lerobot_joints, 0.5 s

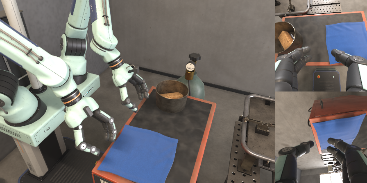R joints -29 5 -21 135 -62 26 -34, 517 -224 127, 47 2 -88, 16 98 11, 41, tips 0 -34 177, 15 29 178, -15 30 178. L joints -35 24 2 123 -77 46 165, 536 30 129, 49 5 -87, 4 -100 -4, 64, tips 0 44 176, 15 -43 178, -15 -42 178. Torso joints 530. Camera 827 -612 701, -34 73 -59, 91 42 0
{"right_j1.pos": -28.9, "right_j2.pos": 5.4, "right_j3.pos": -21.1, "right_j4.pos": 134.9, "right_j5.pos": -61.6, "right_j6.pos": 26.5, "right_j7.pos": -34.3, "right_grip.pos": 27, "right_thumb_x.pos": 0.0, "right_thumb_y.pos": -34.3, "right_thumb_z.pos": 176.5, "right_index_x.pos": 15.2, "right_index_y.pos": 29.4, "right_index_z.pos": 177.9, "right_middle_x.pos": -15.2, "right_middle_y.pos": 29.8, "right_middle_z.pos": 177.9, "left_j1.pos": -35.1, "left_j2.pos": 23.8, "left_j3.pos": 1.6, "left_j4.pos": 123.4, "left_j5.pos": -77.0, "left_j6.pos": 46.5, "left_j7.pos": 165.0, "left_grip.pos": 42, "left_thumb_x.pos": 0.0, "left_thumb_y.pos": 43.7, "left_thumb_z.pos": 176.3, "left_index_x.pos": 15.2, "left_index_y.pos": -42.9, "left_index_z.pos": 178.3, "left_middle_x.pos": -15.2, "left_middle_y.pos": -42.4, "left_middle_z.pos": 178.4, "t1.pos": 530.4}

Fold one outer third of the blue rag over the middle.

{"right_j1.pos": -29.0, "right_j2.pos": 6.9, "right_j3.pos": -22.4, "right_j4.pos": 136.2, "right_j5.pos": -66.1, "right_j6.pos": 23.1, "right_j7.pos": -28.0, "right_grip.pos": 26, "right_thumb_x.pos": 0.0, "right_thumb_y.pos": -32.3, "right_thumb_z.pos": 176.5, "right_index_x.pos": 15.2, "right_index_y.pos": 30.4, "right_index_z.pos": 177.9, "right_middle_x.pos": -15.2, "right_middle_y.pos": 30.8, "right_middle_z.pos": 177.9, "left_j1.pos": -45.5, "left_j2.pos": 26.2, "left_j3.pos": -7.4, "left_j4.pos": 125.2, "left_j5.pos": -79.3, "left_j6.pos": 42.7, "left_j7.pos": 171.3, "left_grip.pos": 42, "left_thumb_x.pos": 0.0, "left_thumb_y.pos": 43.7, "left_thumb_z.pos": 176.3, "left_index_x.pos": 15.2, "left_index_y.pos": -43.8, "left_index_z.pos": 178.3, "left_middle_x.pos": -15.2, "left_middle_y.pos": -42.1, "left_middle_z.pos": 178.3, "t1.pos": 530.3}
